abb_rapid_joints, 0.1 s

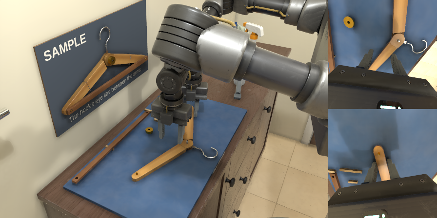R joints 96 18 -112 104 -69 1 76, 491 -138 28, 0 0 -100, -99 -16 0, 29. L joints 108 5 -123 98 -57 14 -97, 510 66 70, 1 0 -100, -99 15 -1, 51. Torso joints 681. Camera 327 781 675, 23 -80 -56, -96 -27 0
T_ROB_R: MoveAbsJ [96.5,18.2,-112.0,104.0,-69.0,1.3,75.9], vmax, fine, tool0;
T_ROB_R: g_MoveTo 29.3;
T_ROB_L: MoveAbsJ [108.2,4.6,-122.6,97.6,-56.9,13.8,-96.6], vmax, fine, tool0;
T_ROB_L: g_MoveTo 50.6;
Set_torso [680.6];

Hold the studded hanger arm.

T_ROB_R: MoveAbsJ [96.5,18.2,-112.0,104.1,-69.0,1.3,75.9], vmax, fine, tool0;
T_ROB_R: g_MoveTo 0.0;
T_ROB_L: MoveAbsJ [105.9,3.3,-119.7,92.0,-60.8,14.6,-78.1], vmax, fine, tool0;
T_ROB_L: g_MoveTo 46.5;
